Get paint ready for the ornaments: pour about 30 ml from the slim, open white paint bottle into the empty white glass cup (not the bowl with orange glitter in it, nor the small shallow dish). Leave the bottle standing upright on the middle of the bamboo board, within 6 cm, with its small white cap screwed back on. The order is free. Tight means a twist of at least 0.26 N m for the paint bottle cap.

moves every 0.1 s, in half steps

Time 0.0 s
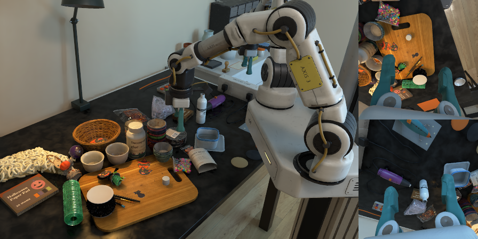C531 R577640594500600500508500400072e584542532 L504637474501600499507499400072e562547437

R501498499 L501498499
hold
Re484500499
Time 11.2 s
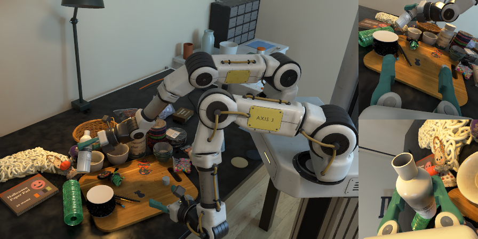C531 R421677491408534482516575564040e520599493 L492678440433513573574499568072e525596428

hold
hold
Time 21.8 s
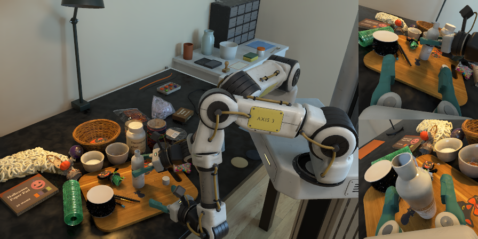C531 R468685480406534498498499600072e543598456 L492678440433513573573499568072e526596428

hold
R504498501
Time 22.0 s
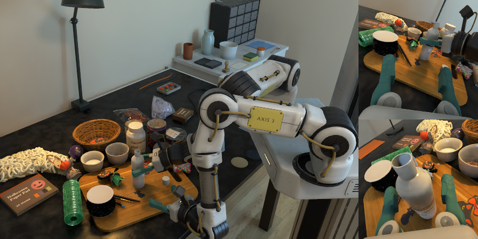C531 R468685480406534498498499600072e543598456 L492678440433513573573499568072e526596428

R513494501 L501498501
R525490500497500500500
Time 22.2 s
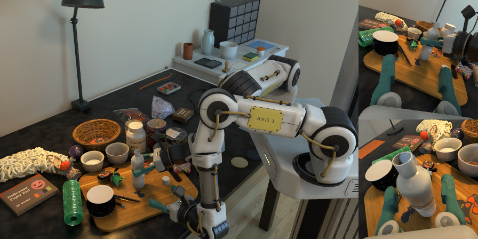C531 R469685480406534498498499600072e544597455 L492678440433513573573499568072e526596428

R545486502494500497500
R561482504491500492500
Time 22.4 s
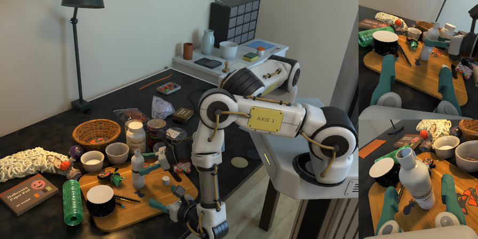C531 R475683481407536497498502600072e545595455 L492678440433513573573499568072e526596428

R561490504480502478500
R551502505464508462500
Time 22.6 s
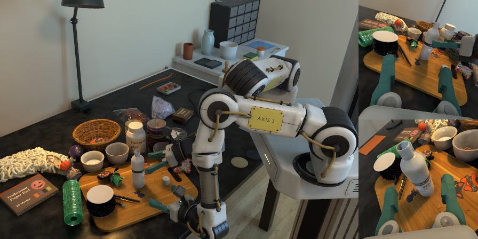C531 R481682481411545495500511599072e546590455 L492678440433513573573499568072e526596428

R538510510454518452500
R531516511451526447500
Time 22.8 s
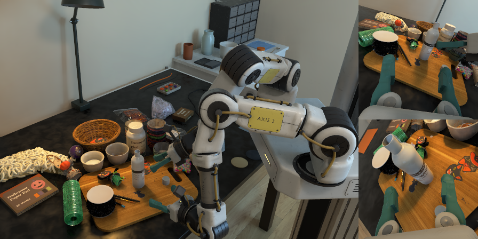C531 R485684482420559492511527596072e543582461 L492678440433513573573499568072e526596428

R528518508453532442500
R528516508457540441478e463434598
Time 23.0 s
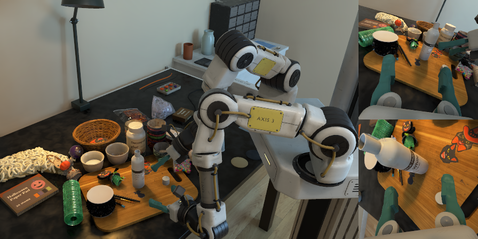C531 R487686482429570491524536590072e540575469 L492678440433513573573499568072e526596428

R526514508463546441500e470446596
R523514505467552442500e474462592
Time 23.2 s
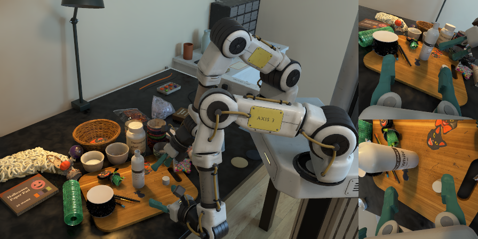C531 R490688483447585491553540575072e537569478 L492678440433513573573499568072e526596428

R521514504474558444500
R520512503481562445500
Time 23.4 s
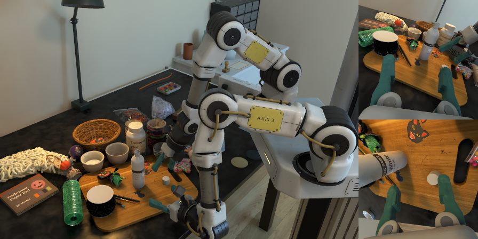C531 R492689483463593494575534558052e534567486 L492678440433513573573499568072e526596428

R517512503485566446500
R516512504491568449500
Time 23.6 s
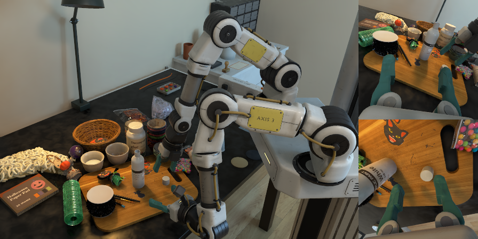C531 R494691483480598496591520536050e532567491 L492678440433513573573499568072e526596428

R513510501497560458500
R510508498501548467500
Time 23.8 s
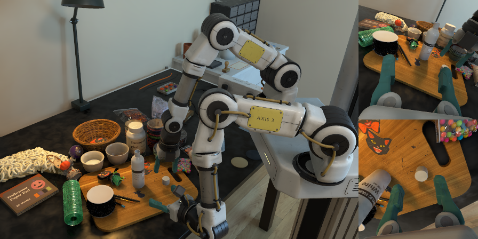C531 R495692483494600499599506516050e531569492 L492678440433513573573499568072e526596428

R506504500503530480500
hold
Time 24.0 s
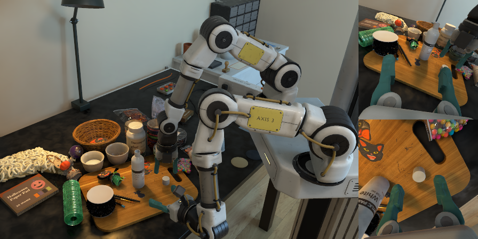C531 R495692483500600500600500507050e530571491 L492678440433513573573499568072e526596428

R501498501500502497500
hold
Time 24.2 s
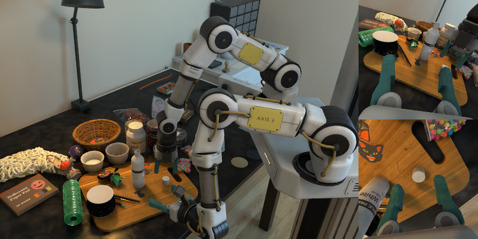C531 R495692483500600500600500507050e530571491 L492678440433513573573499568072e526596428

hold
hold
